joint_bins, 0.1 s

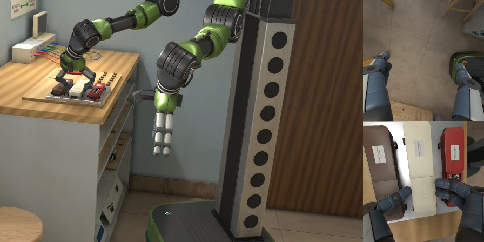R joints -25 24 54 -36 -69 -131, 560 -81 837, -24 -24 -94, -92 35 15, 41, tips 0 -30 129, 12 28 130, -12 29 130. L joints 51 27 61 23 -116 33, 440 591 897, 10 7 -99, -16 -98 -9, 126, tips 0 75 145, 12 -74 147, -12 -74 147. Torso joints 750. Base. Camera 817 1838 1413, -31 -89 -33, -95 30 10

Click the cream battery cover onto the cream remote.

128 128 129 128 127 127 80 128 128 128 128 128 128 128 128 128 128 128 128 128 128 128 255 128 128 128 128 128 128 128 128 128 128 128 128 128
